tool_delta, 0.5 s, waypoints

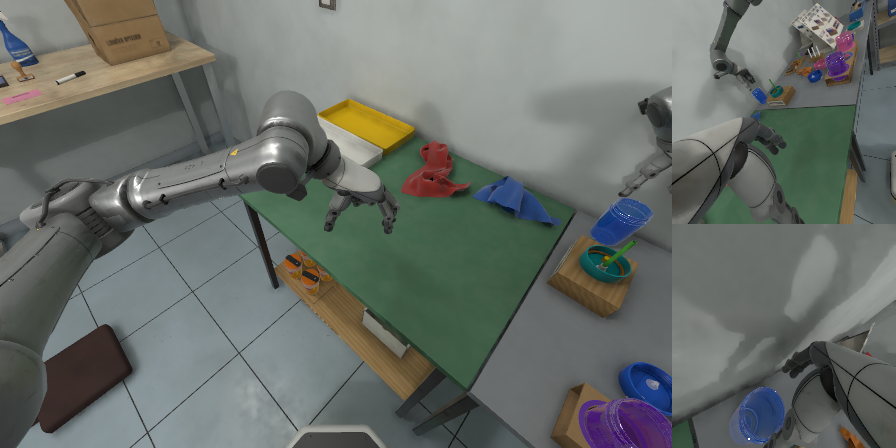R 723 448 483, 0 100 0, 97 0 -25, 96, tips 9 -5 134, 25 107 136, 7 108 135, -11 44 71. L 42 416 360, 0 100 0, -100 0 -9, 96, tips 9 5 134, 26 -107 135, 7 -107 136, -11 -43 71. Base. Camera 607, 0 75 66, 100 0 0

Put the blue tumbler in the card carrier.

R502495567500500500499t500500500i500500500m500500500r499500499 L500500500500500500500t500500500m500500500r500500500 B500500500
